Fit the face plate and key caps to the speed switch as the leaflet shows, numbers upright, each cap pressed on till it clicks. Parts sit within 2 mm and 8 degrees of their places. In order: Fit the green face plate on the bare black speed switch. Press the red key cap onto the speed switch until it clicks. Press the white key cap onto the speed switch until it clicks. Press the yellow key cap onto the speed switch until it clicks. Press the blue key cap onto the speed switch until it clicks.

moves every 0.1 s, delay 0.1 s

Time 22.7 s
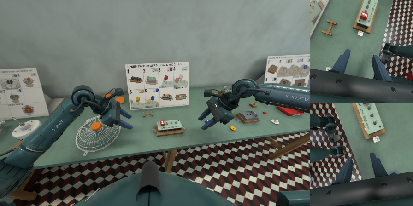C541 R557599322460592502503500600041e627535268 L473598325555582514524500403053e395588270

hold
L500500500
hold
hold
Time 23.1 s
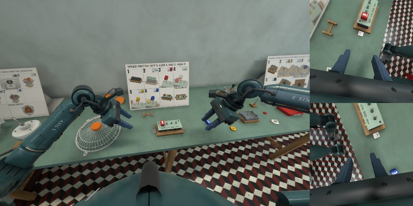C541 R559599322460592501503500600041e629536265 L473598325555582514524500403053e395588270

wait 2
R500500500500501500500 B501498499
B502495498
B504492496
B506490495
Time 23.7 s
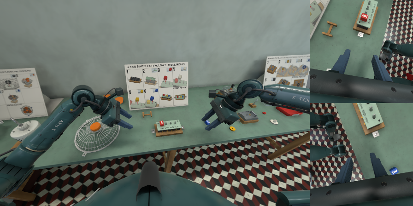C541 R559599322460592502504500600041e629536265 L473598325555582514524500403053e395588270

R500500500 B508488494
B510486493
B511483492
B512480491
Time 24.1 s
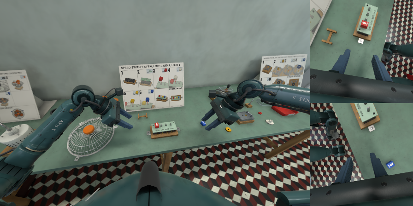C541 R559598322460592502504500600041e629536265 L473598325555582514524500403053e395588270

B513478490
B515476488
B516475487
B517472487
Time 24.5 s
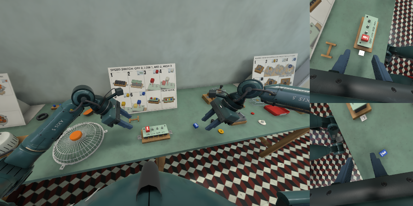C541 R559598322460592502504500600041e629536264 L473598325555582514524500403053e395588270

B518470486
B519468485
B520467484
B521466483
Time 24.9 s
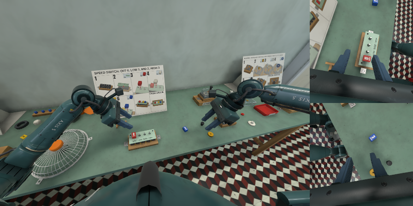C541 R559599322460592502504500600041e627536264 L473598325555582514524500403053e393588268

B522464483
B523463482
B524461482
B524461481
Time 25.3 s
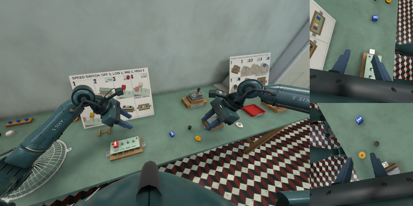C541 R559599322460592502504500600041e626536264 L473598325555582514524500403053e393588268

B524460481
B524459480
B525458480
B526458480
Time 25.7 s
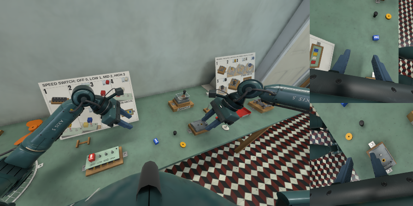C541 R559598322460592502504500600041e629536265 L473598325555582514524500403053e395588270

B526458480
B526458480
B525458480
B525458480
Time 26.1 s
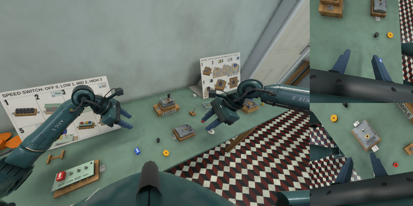C541 R559599322460592502504500600041e629536264 L473598325555582514524500403053e395588270

B525458480
B525459480
B524460481
B524461481
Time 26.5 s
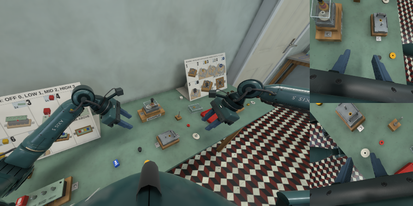C541 R559599322460592502504500600041e626536264 L473598325555582514524500403053e393588268

B523462482
B523463482
B522464483
B521465483
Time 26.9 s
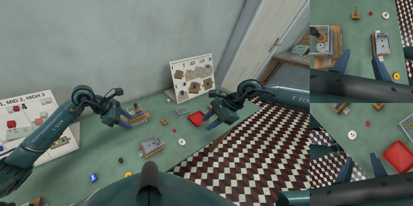C541 R559599322460592502504500600041e627536264 L473598325555582514524500403053e393588268

B520467484
B519469485
B518471486
B517473487
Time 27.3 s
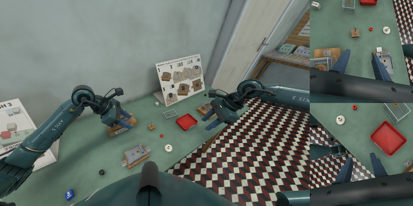C541 R559599322460592502504500600041e627536264 L473598325555582514524500403053e394588268

B515475488
B514477489
B513479490
B512481491
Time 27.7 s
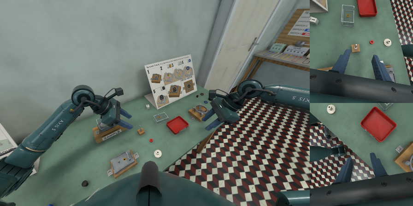C541 R559599322460592502504500600041e629536265 L473598325555582514524500403053e395588270

B510483492
B509486493
B507488494
B506491495
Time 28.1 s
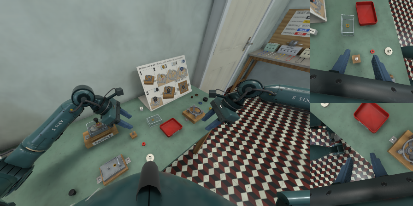C541 R559599322460592502504500600041e629536264 L473598325555582514524500403053e395588270

B504493497
B503496498
hold
hold
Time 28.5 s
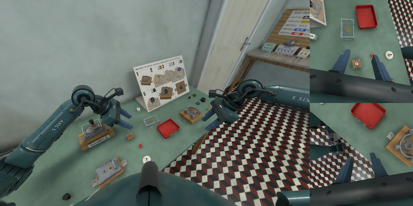C541 R559599322460592502504500600041e629536264 L473598325555582514524500403053e395588270

hold
L499501511
L497503524
L496505538500501500500
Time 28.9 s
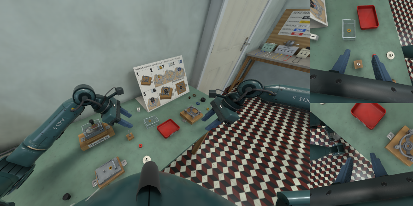C541 R559598322460592502504500600041e629536265 L473598328555582514524500403053e396588271

L495506546
L494506550500501500500
L493506552
L493506552501501499500
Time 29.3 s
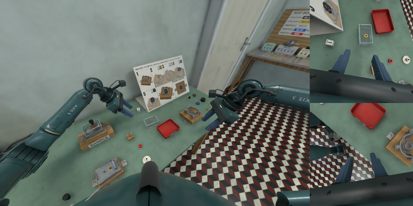C541 R559599322460592502504500600041e629536265 L470601347555582512522500403053e402585279

L494507551
L496510549
L498515544
L502521533
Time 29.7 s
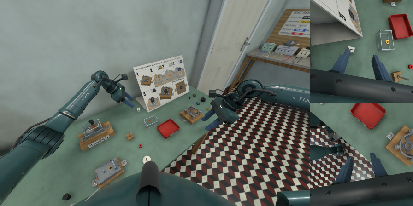C541 R559599322460592502504500600041e629536265 L468604367556582512521499402053e411578291

L505525521501500500500
L506525511
L506521505
L504513502500500501500
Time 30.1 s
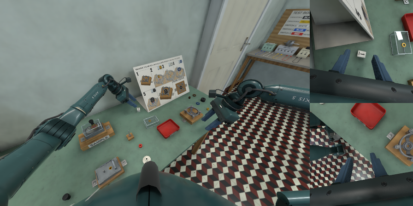C541 R559599322460592502504500600041e629536265 L471615375557582512521500402053e421576296

hold
hold
hold
hold
Le496496500
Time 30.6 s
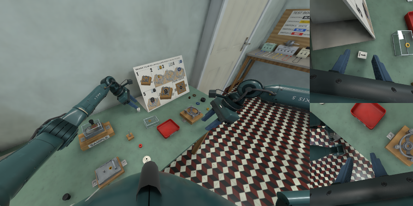C541 R559599322460592502504500600041e629536265 L471616375556582512521500402053e422576296

Le491492501
Le490489502
L501500500e491488502
Le492488502
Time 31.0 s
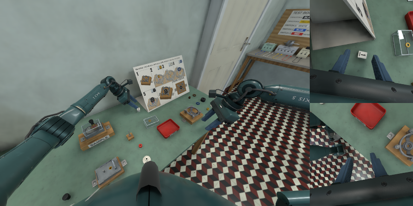C541 R559598322460592502504500600041e629536265 L471616375556582512521500402053e419573297

hold
hold
hold
L502511496
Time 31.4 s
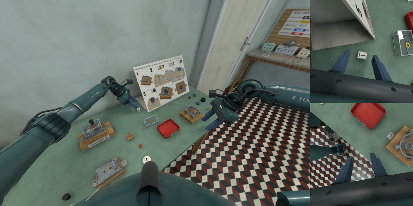C541 R559598322460592502504500600041e629536264 L471616376556582512521500402053e417571297

L504521493
L506525495
L507521500500500499461
L506515501
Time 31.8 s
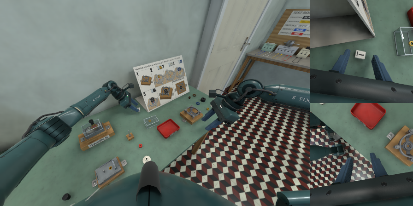C541 R559598322460592502504500600041e629536265 L473624374556582512521500402051e419574296

L504508501
hold
L500501500
hold
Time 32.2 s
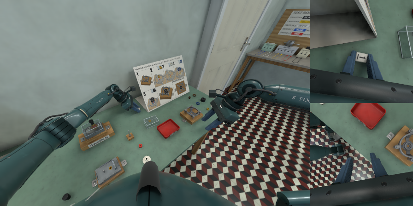C541 R559598322460592502504500600041e629536265 L474627374557582512521500402026e420575296

hold
L499494500
L498487499
L494480499
L491480498
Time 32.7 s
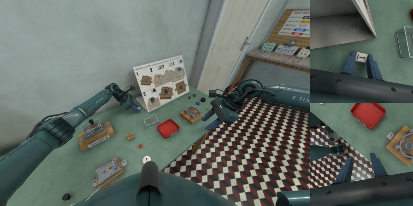C541 R559598322460592502504500600041e629536264 L474623374556582512521500402026e418574296

L491482498
L493486498500501500500
L496491499
hold
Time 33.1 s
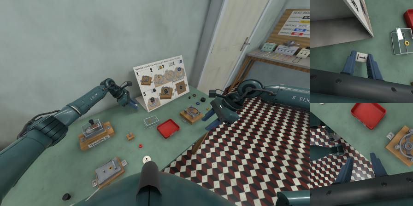C541 R559598322460592502504500600041e629536265 L470617373556582512520500402026e415572296

hold
hold
hold
L500488500500498500500
L497476499500496500500
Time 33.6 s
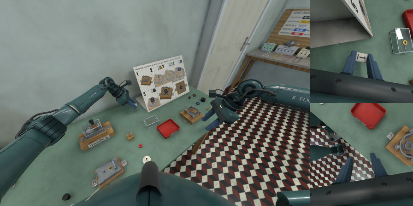C541 R559598322460592502504500600041e629536265 L470616373556582511520500402026e414572296

L488469496500490500500
L480472492500485500500
L474481489500482500500
L472491487499481500500
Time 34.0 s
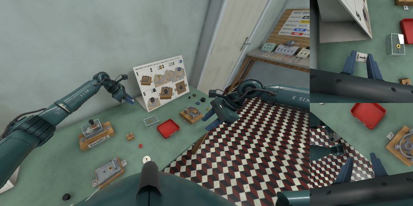C541 R559598322460592502504500600041e629536265 L464604371553582522536501407026e402569290

L470497487499481500500
L470498487499481500500
L470498487499481500500
L471498487500481500500
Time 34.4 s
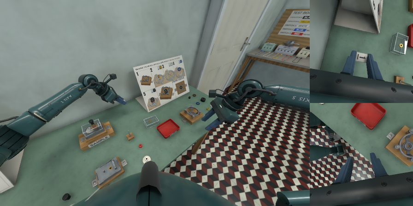C541 R559598322460592502504500600041e629536264 L453603366546582533558500419026e393569282

L470498487500481500500
L470498487499481500500
L470498487499481500500
L470499486499481500500
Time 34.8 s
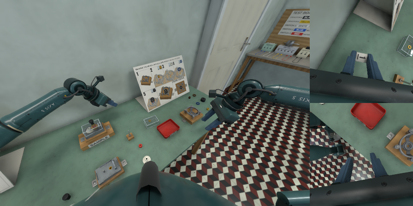C541 R559598322460592502504500600041e629536265 L441602361535582545579500438026e383567272

L469498486500481500500
L469498487500481500500
L470498487500481500500
L470498486499481500500
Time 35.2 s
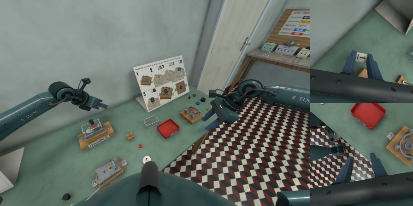C541 R559598322460592502504500600041e629536265 L428601355522582553593500462026e376564263

L469498485499481500500
L469498485499481500500
L469498485500481500500
L469499485500481500500
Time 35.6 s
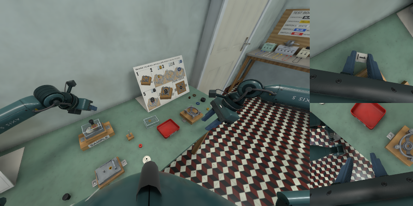C541 R559598322460592502504500600041e629536265 L413600349504582557600499493026e371559252

L469498485499481500500
L469498485499481500500
L469498485499481501500
L469498485500481501500
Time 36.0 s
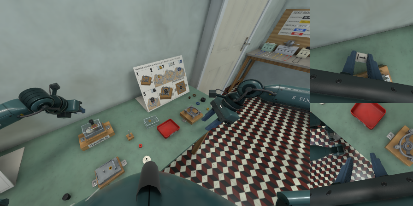C541 R559598322460592502504500600041e629536264 L402599343491582556598499517026e369555247

L470498485500481500500
L472498485500482500500
L478499488499486500500
L485499492499491500500
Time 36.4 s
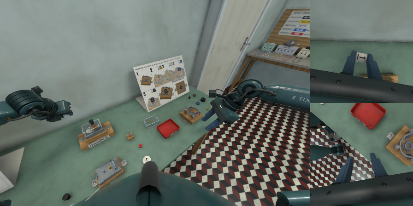C541 R559598322460592502504500600041e629536265 L389598337476582551590500543026e367551242

L492499496
L497500499500498500500
hold
hold
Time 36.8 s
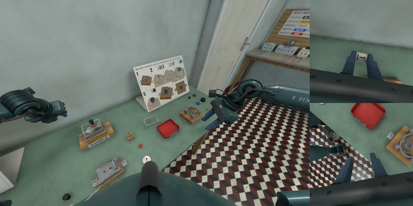C541 R559598322460592502504500600041e629536265 L385598335471583548586500551026e367550241

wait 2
B496499503
B486498514
B471495529
B456492543
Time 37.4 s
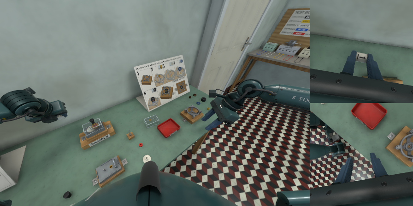C542 R559599321460592501504500600041e628536264 L385598334471583548586500551026e367550236

B446490552
B442489556
B443489555
B449491550
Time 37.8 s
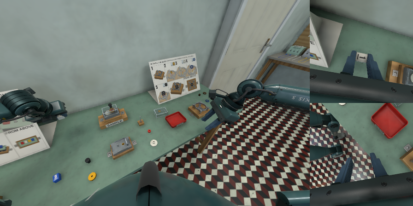C541 R559598322460592502504500600041e628536264 L385598335471583549586500551026e367550235

B459493541
B474495527
B489498512
hold
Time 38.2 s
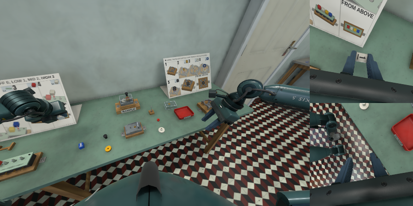C541 R559598322460592502504500600041e629536265 L385598335471582549586499551026e367550241

hold
hold
hold
hold
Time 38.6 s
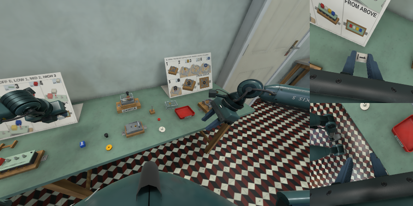C541 R559598322460592502504500600041e629536265 L385598335471583548586500551026e367550241

hold
L496501496500496500500
L491501490500491500500
L486502484500486500500
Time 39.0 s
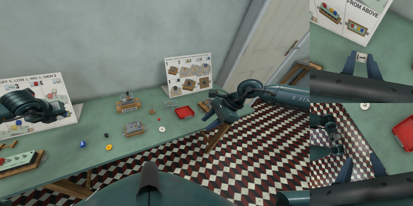C541 R559598322460592502504500600041e629536264 L383598333468582547583500556026e366549240

L482503481500483500500
L481503479499482500500
L480503478499481500500
L480503478500480500500
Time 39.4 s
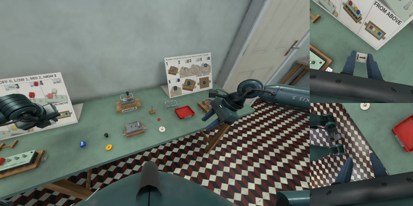C541 R559598322460592502504500600041e629536265 L376599325459583539568500573026e366547237

L480503478500480501500
L481503478499481501500
L481503478499481500500
L481503477500480500500
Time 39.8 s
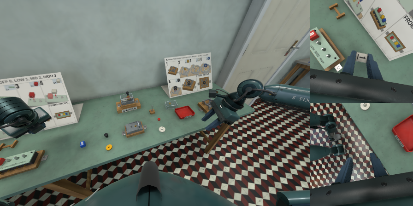C541 R559598322460592502504500600041e629536264 L368600316449582525545500589026e366544235

L482503477500480500500
L482503477500481500500
L482503478499481500500
L482503478500481500500
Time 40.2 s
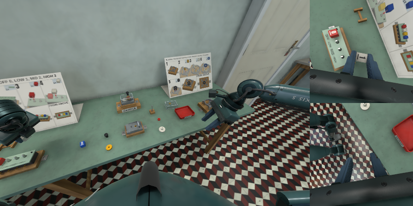C541 R559598322460592502504500600041e629536265 L359602306444582508514500599026e365541232

L482503478500480500500
L482502477500480500500
L483503477499481500500
L484506478500481500500
